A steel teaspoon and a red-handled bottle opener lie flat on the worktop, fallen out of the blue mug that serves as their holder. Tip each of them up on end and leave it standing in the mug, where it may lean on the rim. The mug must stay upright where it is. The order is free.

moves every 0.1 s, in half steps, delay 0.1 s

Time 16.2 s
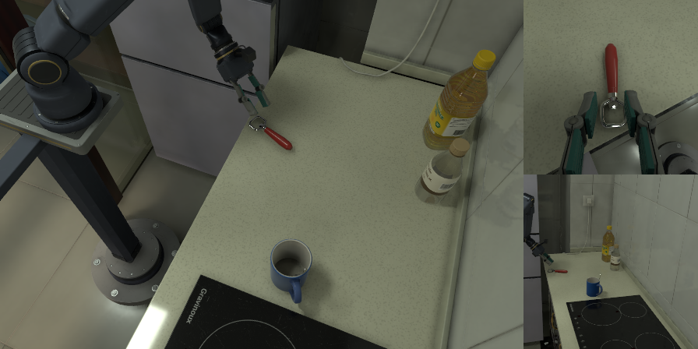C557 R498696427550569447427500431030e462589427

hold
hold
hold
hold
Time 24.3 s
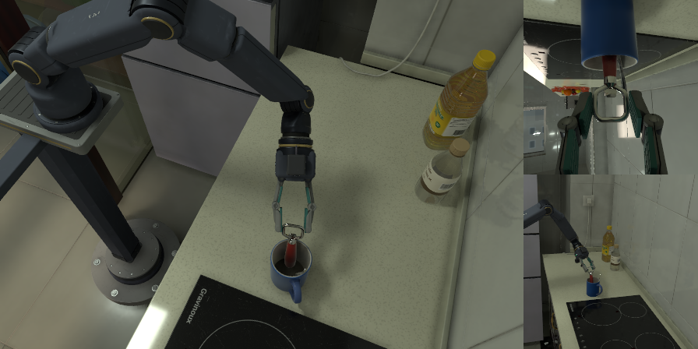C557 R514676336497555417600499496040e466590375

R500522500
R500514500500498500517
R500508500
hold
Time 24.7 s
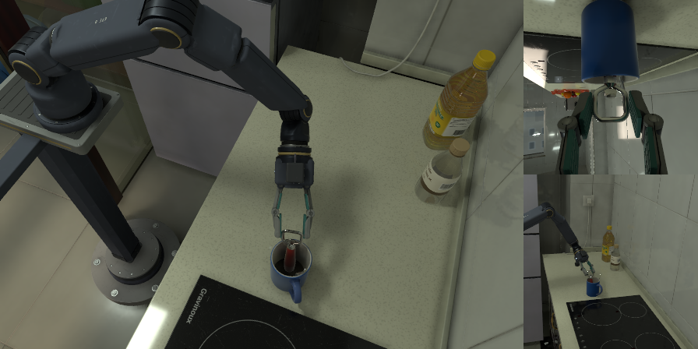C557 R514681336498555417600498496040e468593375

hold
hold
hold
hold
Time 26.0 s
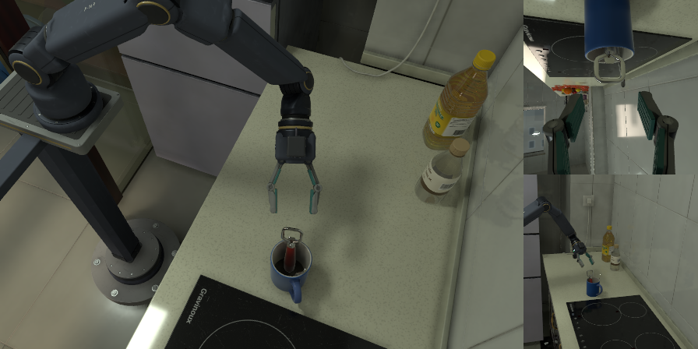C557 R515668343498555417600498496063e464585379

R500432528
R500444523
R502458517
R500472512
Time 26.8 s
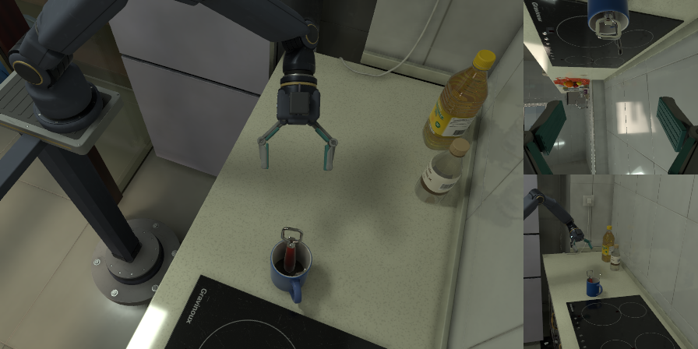C557 R515651350498555417600498496096e457575383

hold
hold
hold
hold
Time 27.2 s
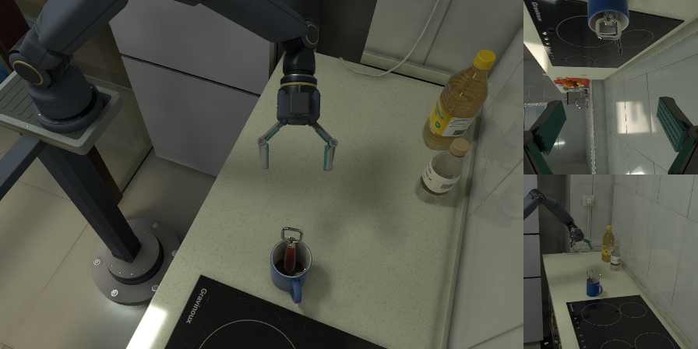C557 R515651350498555417600498496096e457576383

hold
hold
hold
hold
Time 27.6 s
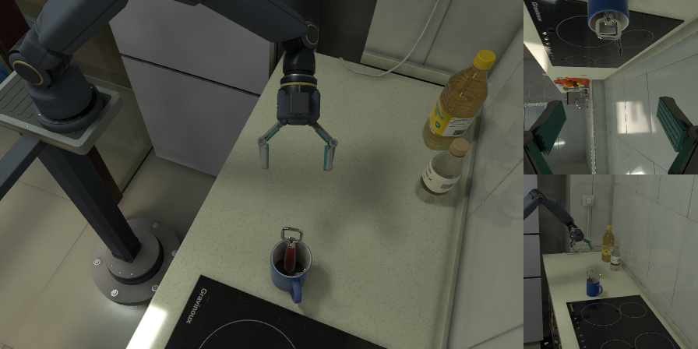C557 R515651350498555417600498496096e457576383

done
